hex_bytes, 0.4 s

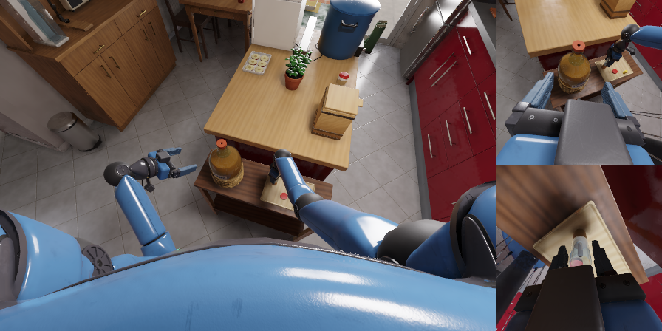R 152 949 432, 0 100 0, 69 0 72, 48. L -242 629 364, 60 57 55, 68 0 -74, 94. Camera 1752, 0 88 47, 100 0 0

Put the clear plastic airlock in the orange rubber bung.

7FD7FA800800800800EAE800800800800800800000
